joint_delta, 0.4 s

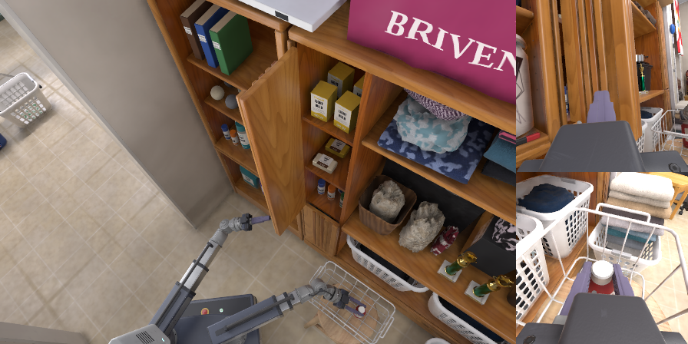R joints 72 33 25 -54 -53 67, 87 -789 579, -44 -77 -47, -87 49 0, 30. L joints -36 105 105 114 -61 -102, 520 -415 776, -9 -93 35, -100 9 0, 0. Torso joints 203. Camera -118 -535 2310, 51 8 -86, -9 -99 -14

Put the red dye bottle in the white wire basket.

R500500500500500499528 L500500500500500500501
